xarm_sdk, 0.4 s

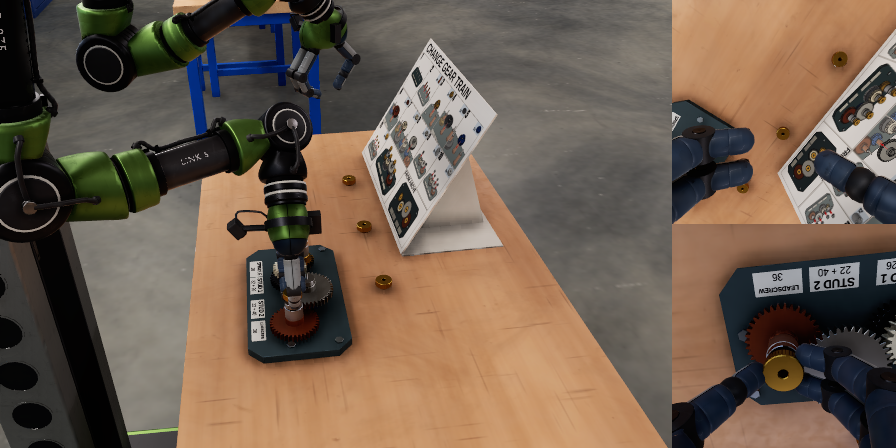R 333 -161 85, 1 -1 -100, -1 100 -1, 19, tips 0 -20 145, 12 17 146, -12 14 146. L 419 202 251, 0 0 -100, 85 52 0, 38, tips 0 28 130, 12 -27 130, -12 -27 131. Base. Camera 328 -951 698, 8 84 -53, 99 -10 -2
right.set_servo_cartesian([333.1, -160.7, 84.5, -179.7, 0.3, -179.2])
right.set_gripper_position(125)
right.move_thumb(0.0, -20.3, 144.7)
right.move_index(11.5, 16.6, 145.8)
right.move_middle(-11.5, 14.1, 145.6)
left.set_servo_cartesian([419.2, 201.9, 251.3, -180.0, 0.0, 121.3])
left.set_gripper_position(253)
left.move_thumb(0.0, 27.9, 129.7)
left.move_index(11.5, -26.7, 130.4)
left.move_middle(-11.5, -26.9, 130.8)
base.move(0.0, 0.0, 0.0)

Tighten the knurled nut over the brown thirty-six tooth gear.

right.set_servo_cartesian([331.1, -159.7, 85.3, -179.5, -0.1, -183.6])
right.set_gripper_position(24)
right.move_thumb(0.0, -10.5, 141.8)
right.move_index(11.5, 10.4, 143.8)
right.move_middle(-11.5, 7.4, 142.9)
left.set_servo_cartesian([418.7, 202.3, 251.4, -179.9, 0.0, 121.3])
left.set_gripper_position(251)
left.move_thumb(0.0, 27.6, 129.9)
left.move_index(11.5, -26.8, 130.3)
left.move_middle(-11.5, -26.9, 130.6)
base.move(-0.1, 0.0, 0.0)
